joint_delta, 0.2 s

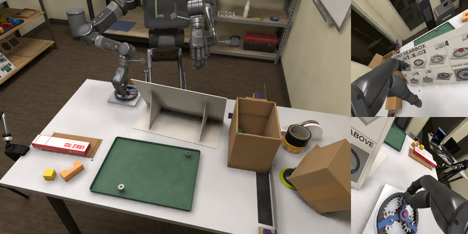R joints 55 49 -65 107 28 -87 84, 516 -270 64, 1 0 -100, 86 -51 1, 0, tips 26 52 119, 22 54 124, 7 54 124, -10 43 56, -21 42 51. L joints 70 -1 -22 80 11 -107 23, 621 82 305, 0 0 -100, -100 0 0, 96, tips 15 12 123, 21 -106 124, 4 -106 125, -13 -107 122, -28 -104 102. Torso joints 258. Base. Camera 1611 -103 871, -73 8 -67, 9 100 2

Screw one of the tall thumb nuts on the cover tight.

R499500500499501501500500t492508497i500491497m499490496r500500500l500499500 B500500500
